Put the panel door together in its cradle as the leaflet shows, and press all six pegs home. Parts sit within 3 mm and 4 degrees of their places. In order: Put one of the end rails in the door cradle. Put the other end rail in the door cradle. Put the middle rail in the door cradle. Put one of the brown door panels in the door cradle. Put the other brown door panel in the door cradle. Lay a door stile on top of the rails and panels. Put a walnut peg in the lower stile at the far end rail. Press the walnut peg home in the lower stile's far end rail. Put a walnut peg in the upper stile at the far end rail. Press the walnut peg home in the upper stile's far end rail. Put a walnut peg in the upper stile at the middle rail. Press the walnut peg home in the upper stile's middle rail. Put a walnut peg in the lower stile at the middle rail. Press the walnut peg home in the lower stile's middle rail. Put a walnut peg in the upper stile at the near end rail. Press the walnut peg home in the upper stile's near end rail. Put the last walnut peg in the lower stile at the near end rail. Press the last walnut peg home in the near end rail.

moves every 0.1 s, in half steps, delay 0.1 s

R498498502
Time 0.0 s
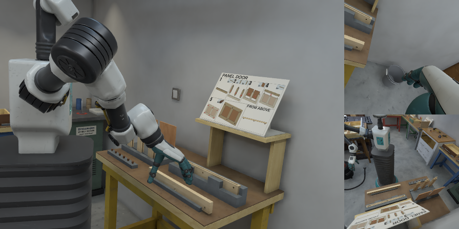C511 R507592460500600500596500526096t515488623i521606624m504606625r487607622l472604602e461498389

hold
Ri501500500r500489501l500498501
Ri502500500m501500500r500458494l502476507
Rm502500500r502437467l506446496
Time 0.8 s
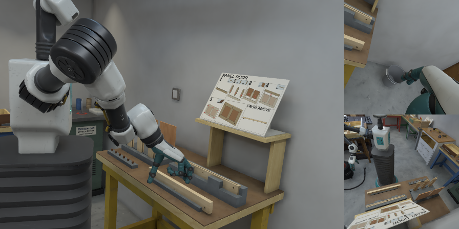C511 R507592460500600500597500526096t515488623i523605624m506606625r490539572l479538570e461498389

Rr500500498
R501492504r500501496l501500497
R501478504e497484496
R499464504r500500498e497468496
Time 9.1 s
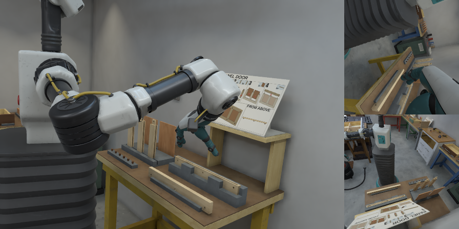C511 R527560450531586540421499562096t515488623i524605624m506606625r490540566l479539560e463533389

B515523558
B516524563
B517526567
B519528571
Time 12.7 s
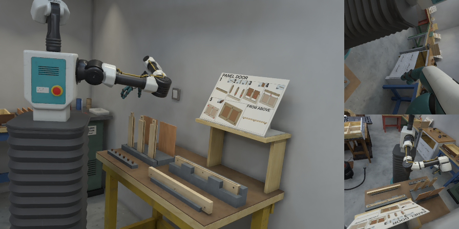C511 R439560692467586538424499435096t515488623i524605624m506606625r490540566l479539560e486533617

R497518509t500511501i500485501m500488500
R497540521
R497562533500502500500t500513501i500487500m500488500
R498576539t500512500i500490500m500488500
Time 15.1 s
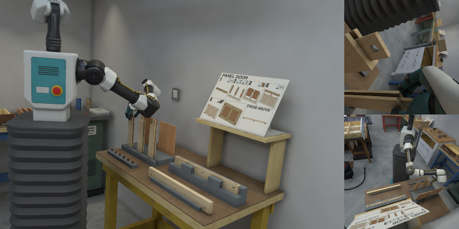C511 R439596702468586539423500436018t515530624i523564625m507563625r490540566l479539560e472562624

Rt500499500i500496500m499500500
Ri500495500m500501500
Rt500506498i500499499m500497498r500500499
Rt501513497i500498499m500494498r500500497l500500498
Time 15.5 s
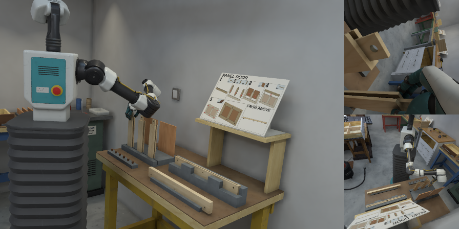C511 R439596702468586539423500436018t515528625i524560626m506562626r490540566l479539560e472562624

Rt501517495i499496498m499493497l501500497
Rt501515496r500500497
R498494498t501513496i499494498r500500497l501501497
R498472498r500500497
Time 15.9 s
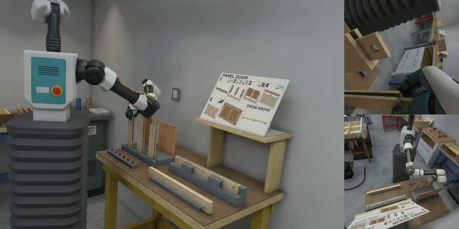C511 R439596702468586539423500436014t515532624i524561625m506561625r490540563l479539557e472562624

R498444498r500500497l500500498
R496414501498506498500r500500497l500500498
R492394503497512496500
R487378508497528492500r500501497l500501498
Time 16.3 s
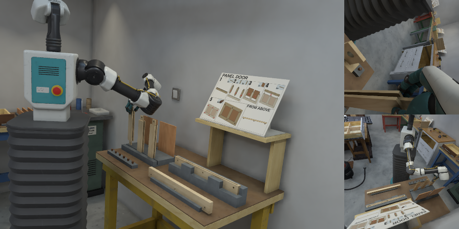C511 R439584703470587539421500438014t516532624i524561625m506561625r490540559l479540554e474558625

R482368515494542491500
R479364518495554493500
R477364520497560494500r500501499l500501499
R477370518502564498500
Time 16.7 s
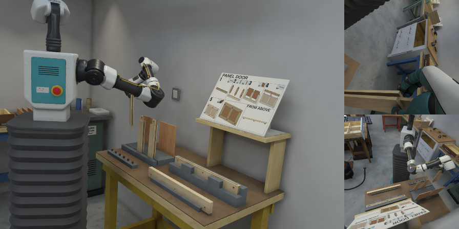C511 R437557706488590543406504466014t516532624i524561625m506561625r490541557l478541552e476549628

R478382516504562501500
R482398513507554503500t500513496r499501499l500501499
R487414510509546505500
R491432506509538505500
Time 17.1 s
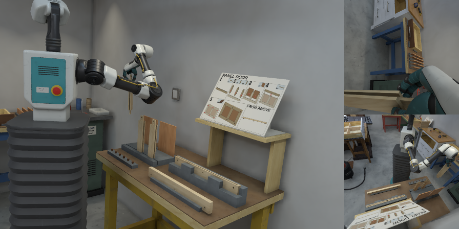C511 R434534710506588546400503507014t515532624i524561625m506561625r490542556l478542551e473545636

R492448501507528505500
R494468499505516503500
hold
hold
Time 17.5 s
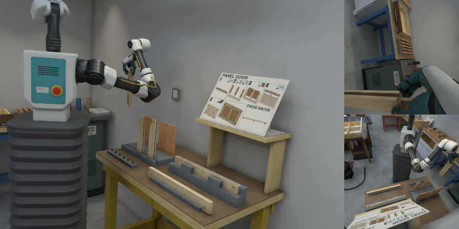C511 R433525711512587548403500524014t515532624i524561625m506561625r490542556l478542551e470544640

hold
B499499499
B497497494
B495493487
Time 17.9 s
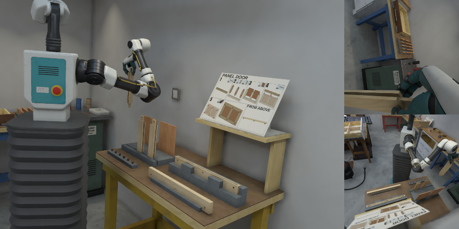C511 R434526711512587548403500524014t515532624i524561625m506561625r490542556l478542551e471544639

B491489480
B488485474
B485482468
B482479462
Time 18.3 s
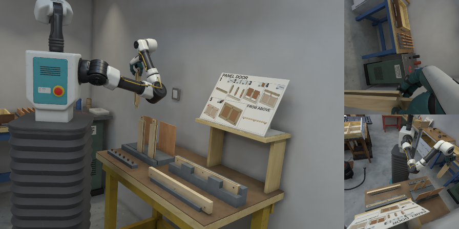C511 R449526702515587548405500531014t515532624i524561625m506561625r490542556l478542551e480544630

B480476456
B478475452
B476473449
B474470445
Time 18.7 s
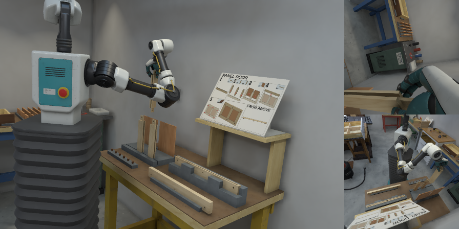C511 R477526682522587545410500544014t515532624i524561625m506561625r490542556l478542551e497544608

B473469443
B473469442
B472468440
B472468440
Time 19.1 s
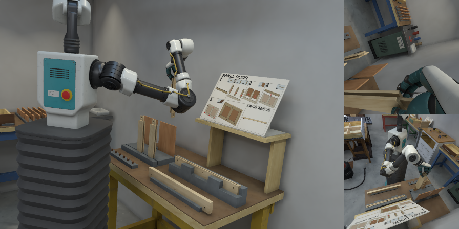C511 R510526651529587541419500559014t515532624i524561625m506561625r490542556l478542551e515544575

B472468441
B473469442
B474470444
B475472448
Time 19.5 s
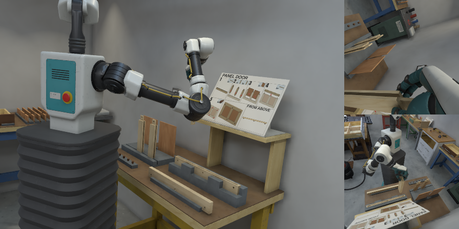C511 R536526614536587535431500573014t515532624i524561625m506561625r490542556l478542551e527544539

B477474453
B480476456
B482479461
B485483467
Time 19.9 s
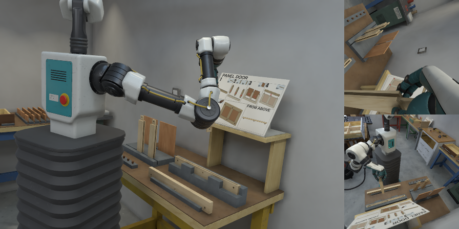C511 R552525581541587529442499582014t515532624i524561625m506561625r490542556l478542551e533544507

B488486473
Rt500512497i498493498m500493498r500501500 B491488479
B493492486
B496496492
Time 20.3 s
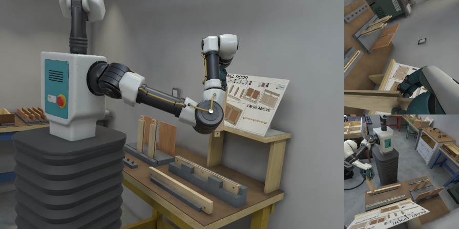C511 R558525563543586526449500586014t515531624i523561625m506561625r490542556l478542551e534545488

hold
hold
hold
hold
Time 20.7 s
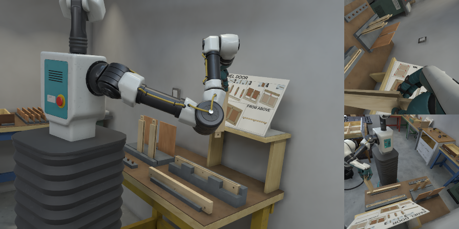C511 R558525561543587526449500586014t515531625i523561625m506560625r490543556l478542551e534544485

hold
hold
hold
hold
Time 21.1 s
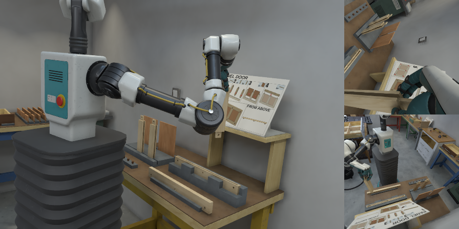C511 R559526561543587525450500586014t515531625i523561625m506560625r490543556l478542551e534544485

hold
R504508501498514500500
R514520500496528501500
R524530498494540499500
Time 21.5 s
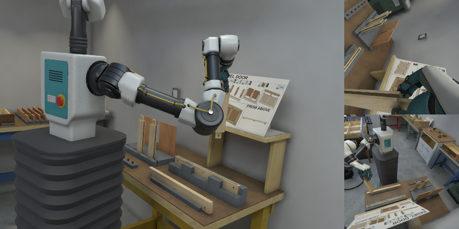C511 R560527561544587522455500589014t515531625i523561625m506560625r490543556l478542551e533545485

R530536497494548499500
R536544498496556501500
R538552498498562500500
R538556494498566500500
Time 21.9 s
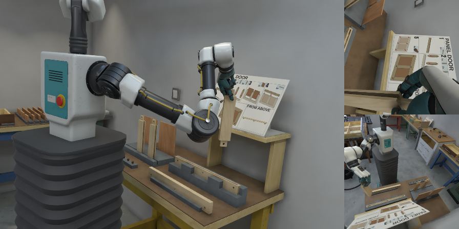C511 R567536559548588503489503599014t515531625i523561625m506560625r490543556l478542551e531553491

R535556492500566498500
R533558491502566498500
R531560489502566498500
R531564489501566496500
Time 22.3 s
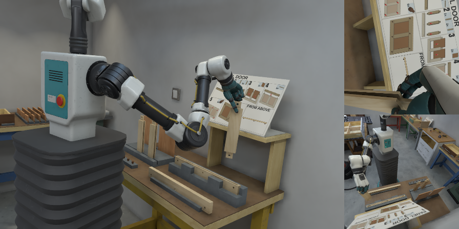C511 R575549557544588482535502593014t515531625i523561625m506560625r490543556l478542551e523566503

R529564489501562494500
R523566492499554494500
R517564495497544494500
R510560498497530494500
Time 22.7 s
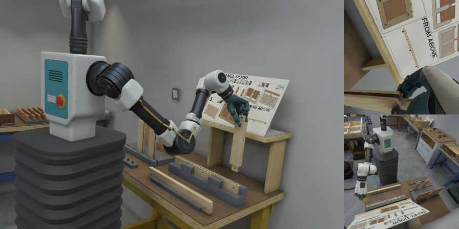C511 R581563554534587466570500571014t515531625i523561625m506560625r490543556l478542551e513576513

R504548499497516496500
R500528498
hold
Rt499513496i500494498m500493496
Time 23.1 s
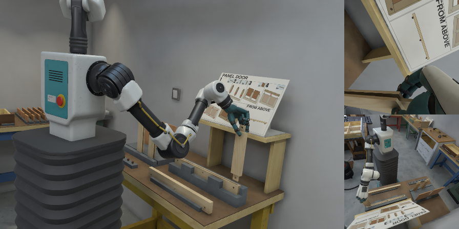C511 R582572554532586461578500563014t515531625i523561625m506560625r490543556l478542551e508581514

hold
hold
hold
hold
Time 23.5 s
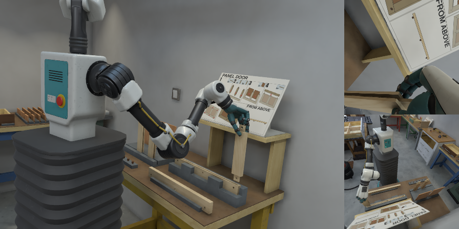C511 R582572554532586461577500563014t514531625i523560625m506561625r490543556l478542551e508581514

hold
hold
R495498497
R493502497502502500500
R491506497
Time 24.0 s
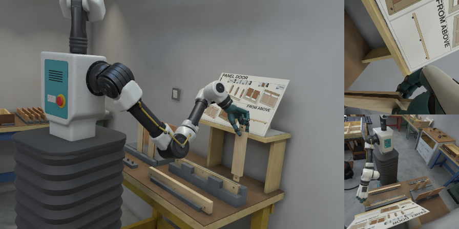C511 R582572553532586461577500563014t514531625i523560625m506561625r490543556l478542551e508581514

R490506500500502500500
R490506502
R494506501
R496506499t501513496i499495498m500493497
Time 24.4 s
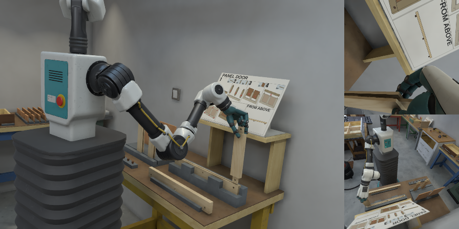C511 R581574553532587461578499562014t514531625i523560625m506561625r490543556l478542551e506582513

R498506498
R498504498
R497504496
R499506496
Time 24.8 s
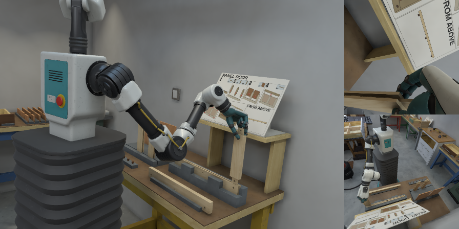C511 R581576553532586461578499562014t514531624i523560625m507560625r490543556l478542551e506583512

R498496500
R496496503
hold
Rt503513497
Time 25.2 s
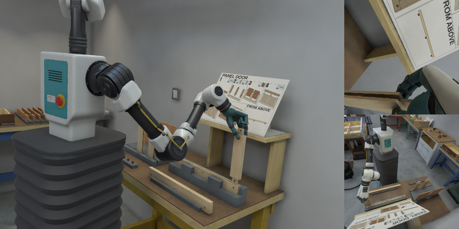C511 R581576553532586461578499562014t514531624i523560625m507560625r490543556l478542551e506583512

hold
hold
R496496501
R496492501
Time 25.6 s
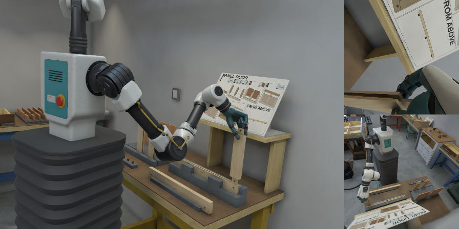C511 R581576553532586461578500562014t515531625i523560625m507560625r490543556l478542551e506583513

R498490502500502500500
R499490504502504500500
hold
hold
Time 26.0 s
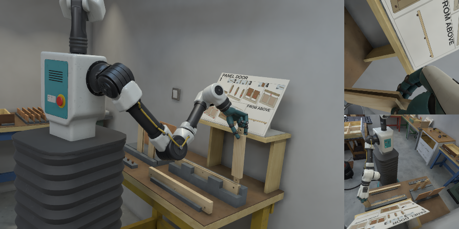C511 R581575554531587461579500561014t516531625i523561625m507560625r490543556l478542551e506582514

hold
R498494498498496502500
R498494498495494505500
R498494500495494505500
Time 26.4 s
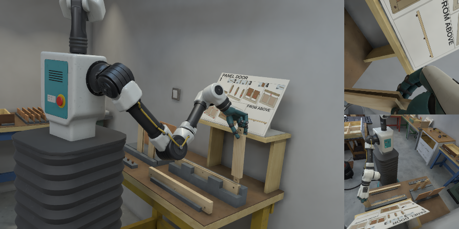C511 R581575554530587461579500562014t516531625i523561625m507560625r490543556l478542551e506582514

R498494500495494505500t500514496
hold
hold
hold
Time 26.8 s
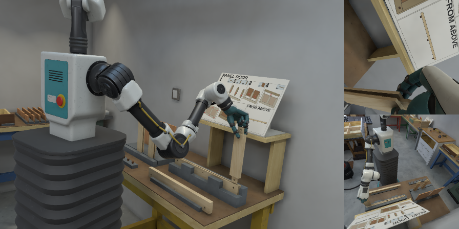C511 R581575554529586459576505565014t516531625i523561625m507560625r490543556l478542551e508581515

hold
R496498501498498500500
R496500501
R496502501
